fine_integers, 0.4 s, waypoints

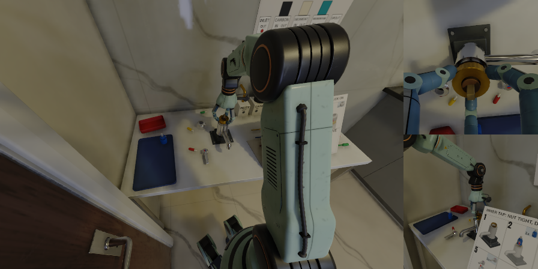R 455 -214 144, 1 0 -100, -52 85 0, 43, tips 0 -29 146, 25 16 146, -26 15 147. Base. Camera 44 169 632, 57 -35 -74, -52 -85 0
45473,-21396,14428,-8498,30186,-12,4315,0,-2915,14622,2500,1565,14590,-2584,1539,14668,0,0,0

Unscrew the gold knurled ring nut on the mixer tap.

45467,-21384,14534,-8249,30266,6,3437,0,-3036,14626,2531,1625,14595,-2682,1541,14673,6,-17,0
